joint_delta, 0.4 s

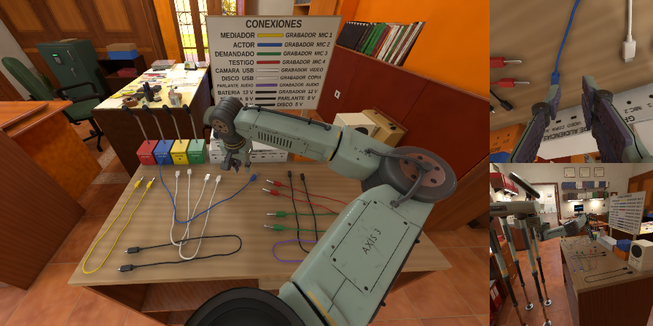R joints 56 104 -78 119 89 -93 88, 702 9 81, 30 -14 -94, 41 91 0, 28. Torso joints 617. Base. Head 0 41. Camera 240 0 504, 75 0 -66, 0 -100 0

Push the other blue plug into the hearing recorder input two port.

R538493490506483506494500 T502
